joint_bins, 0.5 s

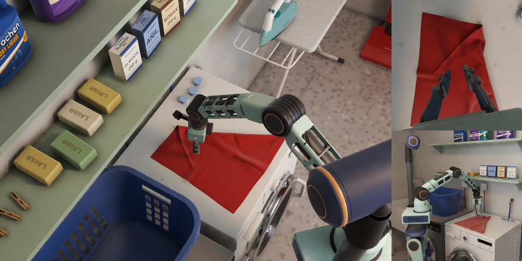R joints -27 59 11 71 -17 44 -21, 578 352 918, 13 4 -99, 91 -41 10, 36. Torso joints 458. Camera -382 515 2478, 55 -9 -83, -23 -97 -4

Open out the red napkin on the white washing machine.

121 136 135 121 135 149 131 67 128
